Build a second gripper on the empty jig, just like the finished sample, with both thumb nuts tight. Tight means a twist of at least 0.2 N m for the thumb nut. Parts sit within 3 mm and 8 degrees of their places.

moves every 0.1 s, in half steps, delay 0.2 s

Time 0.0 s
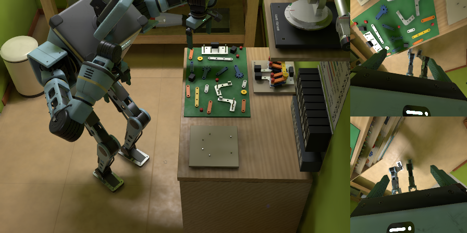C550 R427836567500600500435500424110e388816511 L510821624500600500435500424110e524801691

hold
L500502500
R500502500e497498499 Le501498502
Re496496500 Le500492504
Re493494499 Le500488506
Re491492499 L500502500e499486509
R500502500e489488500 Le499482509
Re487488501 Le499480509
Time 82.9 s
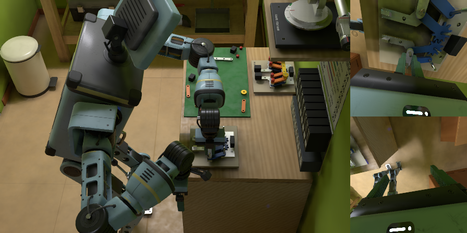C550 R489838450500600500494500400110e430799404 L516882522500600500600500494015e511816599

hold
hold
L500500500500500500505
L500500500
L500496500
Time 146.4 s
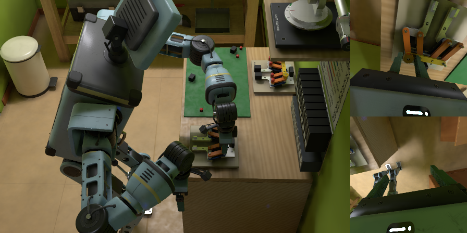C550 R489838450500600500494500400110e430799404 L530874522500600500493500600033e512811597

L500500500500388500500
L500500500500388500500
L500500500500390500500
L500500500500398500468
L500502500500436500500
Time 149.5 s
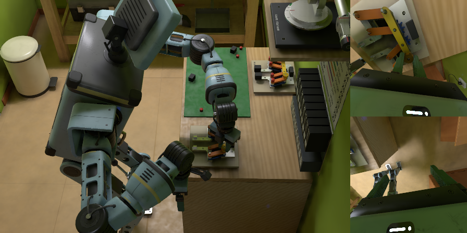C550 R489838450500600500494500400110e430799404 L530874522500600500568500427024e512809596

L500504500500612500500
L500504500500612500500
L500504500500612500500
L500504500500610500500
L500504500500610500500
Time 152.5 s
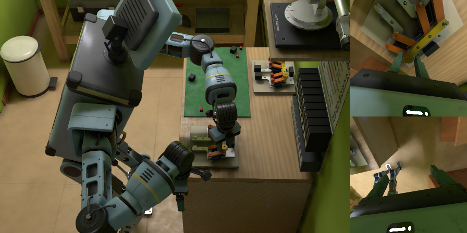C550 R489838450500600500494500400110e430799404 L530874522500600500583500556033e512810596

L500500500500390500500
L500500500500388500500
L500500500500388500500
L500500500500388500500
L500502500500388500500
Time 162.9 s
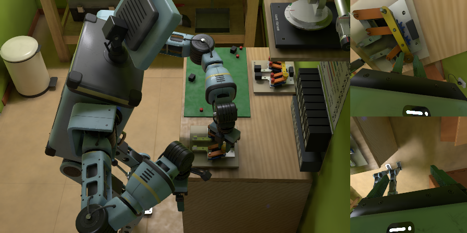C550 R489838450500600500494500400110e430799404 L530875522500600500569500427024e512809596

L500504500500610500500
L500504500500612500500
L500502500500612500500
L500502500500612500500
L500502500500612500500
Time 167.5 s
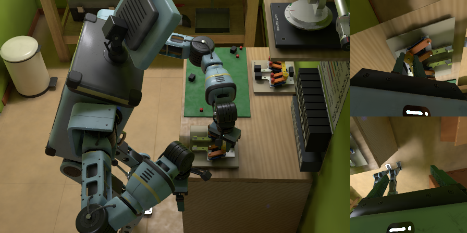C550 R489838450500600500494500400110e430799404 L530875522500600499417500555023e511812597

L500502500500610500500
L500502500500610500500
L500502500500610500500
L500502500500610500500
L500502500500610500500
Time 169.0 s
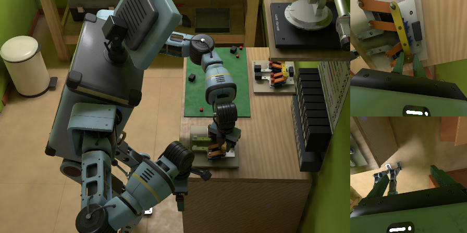C550 R489838450500600500494500400110e430799404 L530875522500600500580500440023e512809596

hold
L502502499500506500500
hold
L500502500500504500515
L500502500500504500510
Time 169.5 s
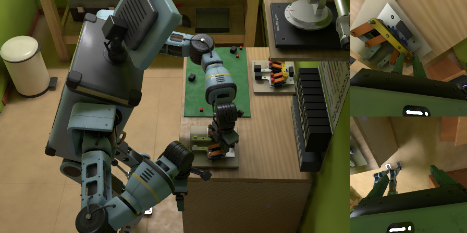C550 R489838450500600500494500400110e430799404 L530875522500600500552501415024e512809596

hold
hold
L500496500
L502474504500498500500
L499454513500496500500
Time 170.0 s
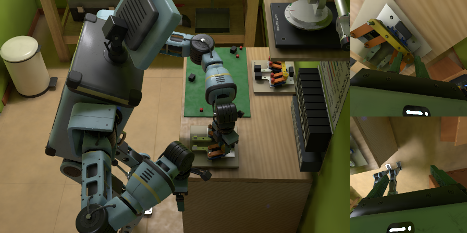C550 R489838450500600500494500400110e430799404 L530875522500600501551501414034e512809596

L494458552500486500500
L489478593500476500503
L488492618500472500500e506484619
L486502623500470500500e497488623
L484508624500468500500
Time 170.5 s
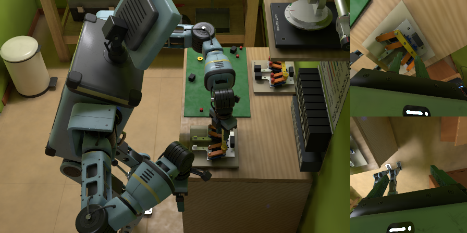C550 R489838450500600500494500400110e429799404 L529867536500600500561500421037e514804608

L482508624501468502500
L483508626501468502500
L483508626501470502500
L484508624501470502500
L485506621501468502500e440494605
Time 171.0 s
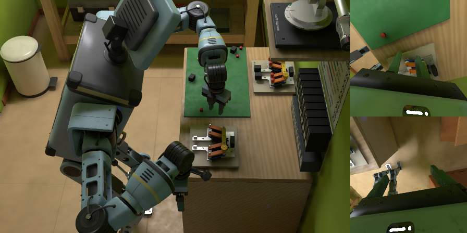C550 R489838450500600500494500400110e429799404 L524869570500600500581500442037e509803641

L485506621500468500500e431492600
L486506623500470500500e422496595
L484510624503470501500e416500589
L484508624503470501500
L483506622501470502500
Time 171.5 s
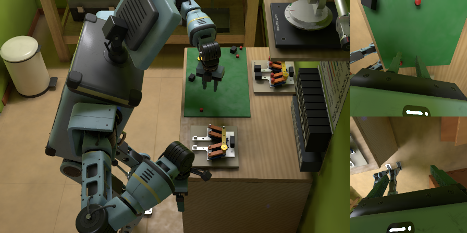C550 R489838450500600500494500400110e429799404 L520870603500600500595500468037e491802670

L483506622500470500500
L486506623500470500500
L488506622500470500500
L487504620502470499500
L486506618503470501500
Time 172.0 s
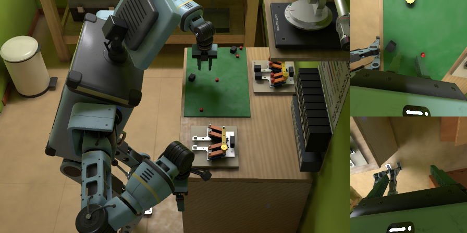C550 R489838450500600500494500400110e429799404 L516872637500600499600500496037e464803689

L487518605501474502500
L488530587500478500500
L494538552502486499500
L498540520
L501526502
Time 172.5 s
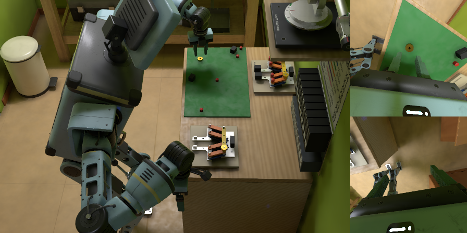C550 R489838450500600500494500400110e429799404 L512877665500600500598500520037e445802695

hold
hold
hold
L500512500
L499526503
L498530501
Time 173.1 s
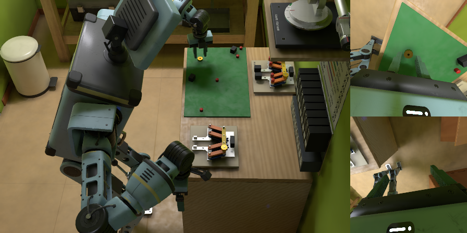C550 R489838450500600500494500400110e430799404 L512882665500600500598500521037e445803695

L498526501
L498516501
hold
hold
L502498499500500500464
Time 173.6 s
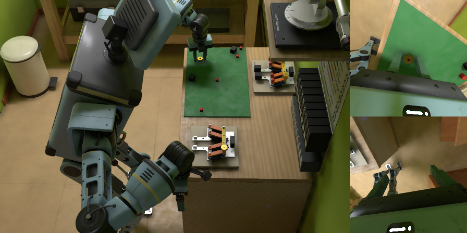C550 R489838450500600500494500400110e430799404 L512888666500600500598500521037e446804695

hold
hold
hold
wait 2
L501480487500490500500
L504460468500478500500
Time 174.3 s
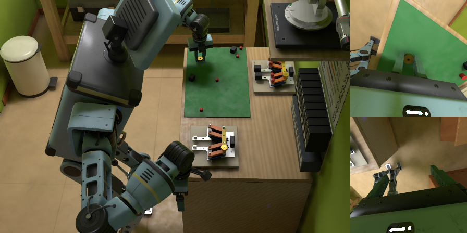C550 R489838450500600500494500400110e430799404 L512888666500600500598500521025e446804695

L510460435500458500500
L515472405500438500500e554496489
L516480394500428500500
L516480394500426500500
L516482392498426501500
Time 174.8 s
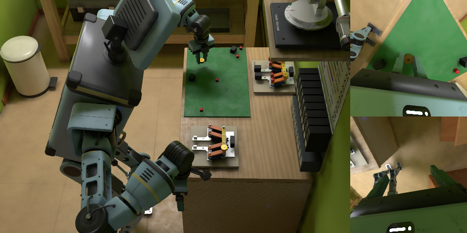C550 R489838450500600500494500400110e430799404 L514881652500600500587500549025e452803693

L518480391498424501500
L520478386500420500500
L521478383500420500500e592498440
L520478381500418500500e591496432
L521476379499416498500e587498423
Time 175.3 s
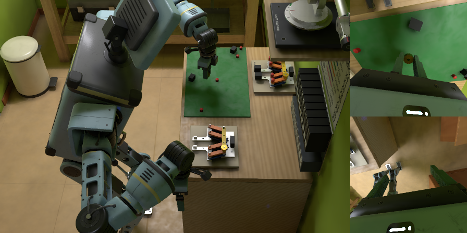C550 R489838450500600500494500400110e430799404 L519875623500600500534500594025e474804684

L520478377500414500500e583500414
L520478377500414500500e578500405
L520478377500414500500e571500399
L520480375499414498500e561498392
L521478374499414498500e553496387
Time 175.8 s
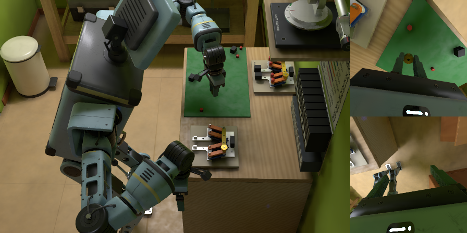C550 R489838450500600500494500400110e430798404 L525869590500600500457500590025e498804661

L520478375497414499500e543496385
L516486383498418501500e532500389
L514504410500436500500
L510524442499458498500
L506534474499478498500
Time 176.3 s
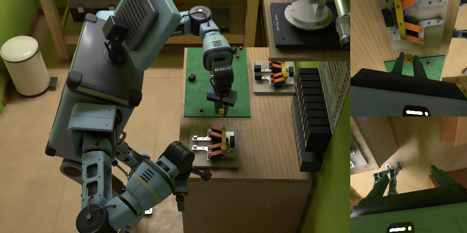C550 R489838450500600500494500400110e430799404 L530863556500600500406500533025e512803631

L502528495
L501516502
hold
hold
hold
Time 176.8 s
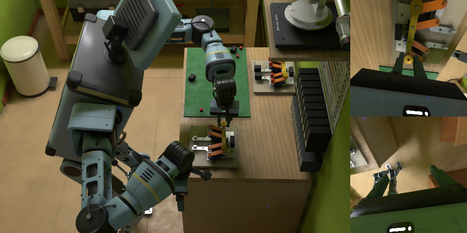C550 R489838450500600500494500400110e430799404 L531870548500600500401500513025e513807622

L501506502
L501510502
L500514500
L499514498
L499510498
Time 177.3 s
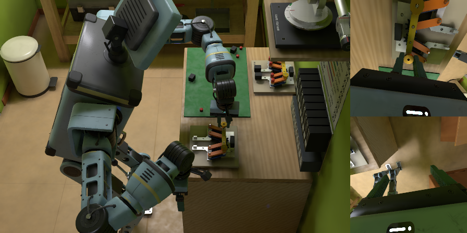C550 R489838450500600500494500400110e430799404 L532871548500600500401500513025e513807623

hold
hold
L500506500
L500510500
L500508500
hold
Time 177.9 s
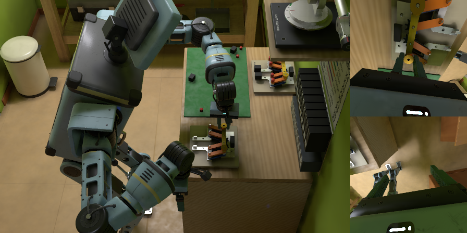C550 R489838450500600500494500400110e430799404 L532873548500600500401500513025e513809622

hold
L500504500500548500500
L500504500500598500500
L500504500500618500500
L500504500500620500500
L500506500500620500500e500490500
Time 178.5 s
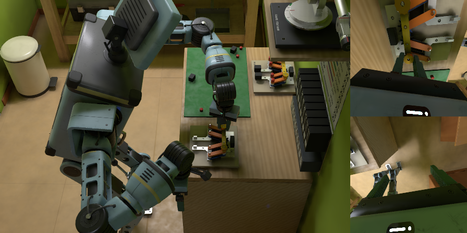C550 R489838450500600500494500400110e430799404 L531874548500600500411500547025e513809622

L500506500500620500500
L500506500500620500500
L500506500500620500500
L500506500500620500500
L502506499500620500500
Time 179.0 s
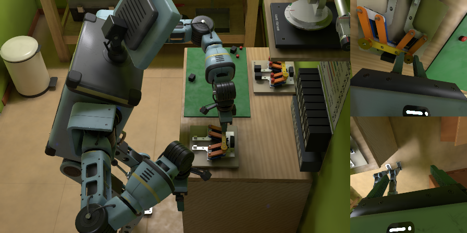C550 R489838450500600500494500400110e429798404 L531874548500600500503500600025e513807622

L502506499500620500500
L502506499500620500500
L501506497500618500500e501492497
L501504497500616500500
L501504497500614500500
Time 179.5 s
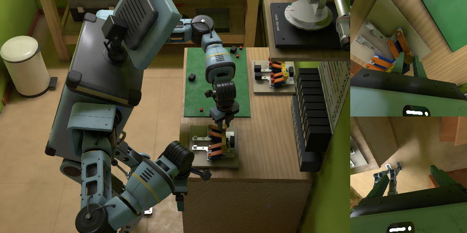C550 R489838451500600500494500400110e429798404 L532874549500600500591500542025e513806622

L501504497500614500500
L501504497500616500500
L499504498500618500500
L499504498500620500500
L499504498500620500500
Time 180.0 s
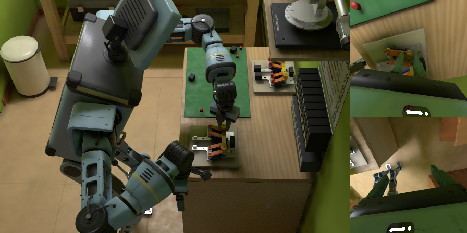C550 R489838450500600500494500400110e430799404 L532874548500600500586500449025e513805622

L499504498500620500500e501494497
L499504498500620500500
L497504499500620500500
L497504499500620500500
L497504499500620500500
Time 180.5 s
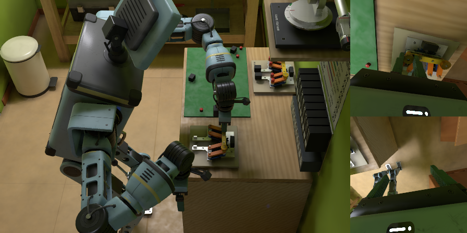C550 R489838450500600500494500400110e430799404 L532874548500600500493500400025e513804622

L497504499500616500514
L498504501500580500508
L498504501500534500500
hold
hold
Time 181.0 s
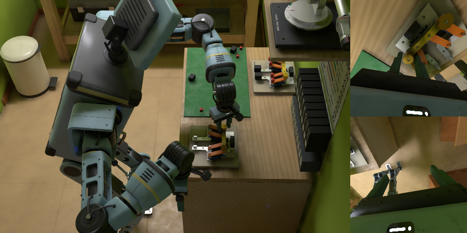C550 R489838450500600500494500400110e430799404 L531875548500600500408500462035e513804622

hold
L500498500500454500500e500494496
L502498499501408502500
L502498499500390500500
L498500501500388500500
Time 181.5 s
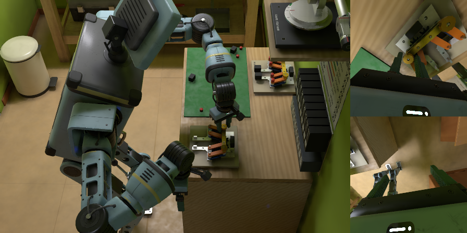C550 R489838450500600500494500400110e429799404 L532874548500600500417500444033e513804622

L499498503500388500500
L501500502500390500500e500498500
L500500500500390500500
L499500498500388500500
L500500500500388500500
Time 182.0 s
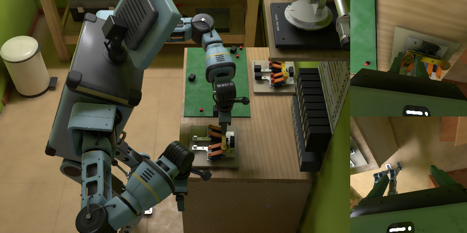C550 R489838450500600500494500400110e429798404 L532874548500600500507500400033e513804622

L500500500500390500500
L500500500500390500500e501498502
L500500500500388500500
L500500500500388500500
L500500500500390500500
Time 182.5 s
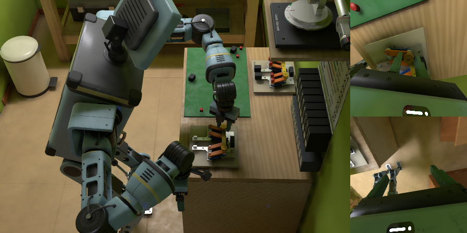C550 R489838450500600500494500400110e430799404 L532874548500600500590500456033e513805622

L500500500500390500500
L500500500499388498500
L500500500500388500500e500498500
L500500500500390500500
L500500500500390500500
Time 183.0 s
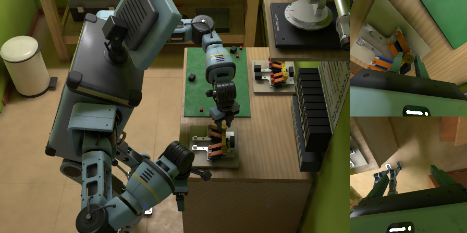C550 R489838450500600500494500400110e430799404 L532874548500600500583500556033e513806622

L498500501500388500500
L500500500500388500500
L500500500500390500500
L500500500500390500500
L500500500500388500500e500500500
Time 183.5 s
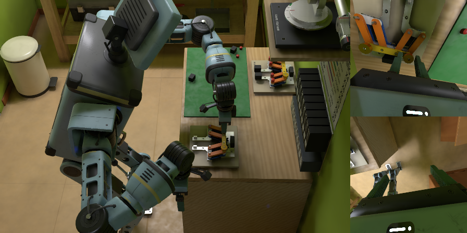C550 R489838450500600500494500400110e430799404 L532874548500600500504500600033e513807622

L500500500500388500500
L500500500500390500500
L500502500500390500500
L500500500500396500468
L500500500500434500500
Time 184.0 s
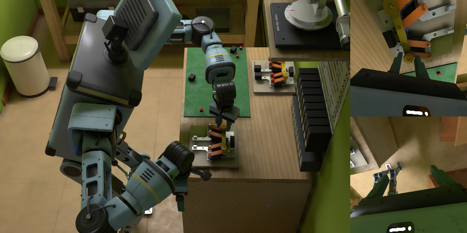C550 R489838450500600500494500400110e430799404 L532874548500600500410500545033e513808622

hold
hold
hold
hold
L500500500500546500500
L500502500500592500500e501490497
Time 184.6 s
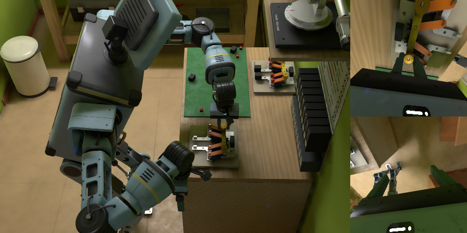C550 R489838450500600500494500400110e430799404 L532874548500600500400500507025e513809623

L500502500500610500500
L500502500500612500500
L500504500500612500500
L500504500500610500500
L500504500500610500500
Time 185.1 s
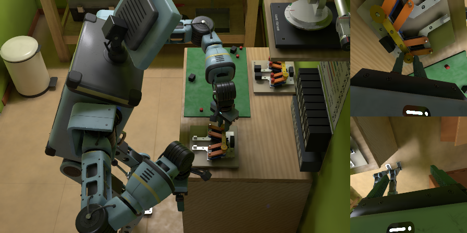C550 R489838450500600500494500400110e429799404 L532874548500600500432500573025e513808622

L500504500500612500500
L502504499500612500500e501490497
L502504499500612500500
L500504500500612500500
L500504500500610500500
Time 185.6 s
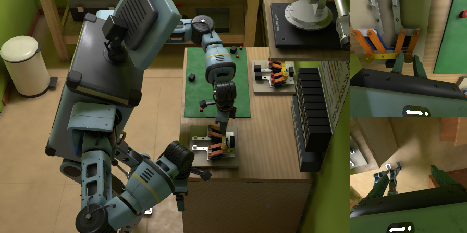C550 R489838450500600500494500400110e430799404 L532874548500600500529500596025e513806622

L500504500500610500500
L500504500500612500500
L500504500500612500500
L499504498500612500500
L499504498500612500500e501492497
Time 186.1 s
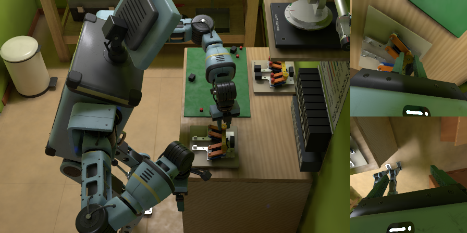C550 R489838450500600500494500400110e430799404 L532874548500600500599500512025e513806622

L499504498500612500500
L499504498500612500500
L499504498500612500500
L499502498500612500500
L499502498500612500500
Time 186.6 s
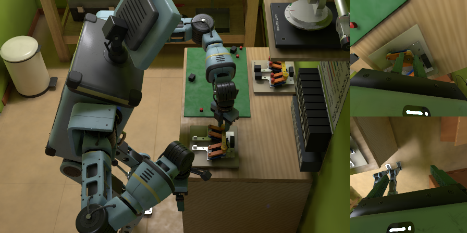C550 R489838450500600500494500400110e430799404 L532874548500600500560500420025e513804622

L500502500500610500500
L500502500500610500500e500494500
L500502500500612500500
L500502500500612500500
L500502500500612500500
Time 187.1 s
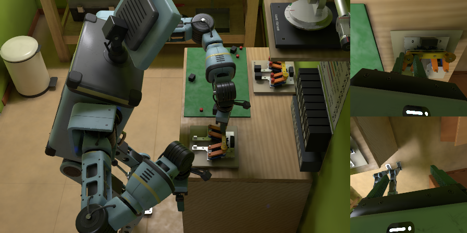C550 R489838450500600500494500400110e430799404 L532874548500600500461500408025e513804621

L500502500500604500515
L500502500500564500507
L500502500500522500500
L500500500500504500500
hold
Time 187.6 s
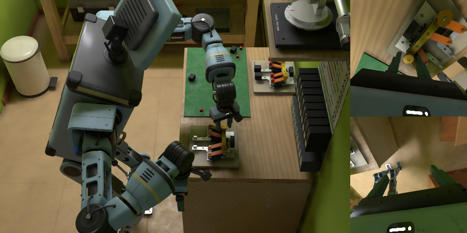C550 R489838450500600500494500400110e430799404 L532875548500600500407500464038e513804622

hold
L500498500500452500500
L500498500500406500500e500496500
L500500500500390500500
L500500500500390500500
L500500500500390500500
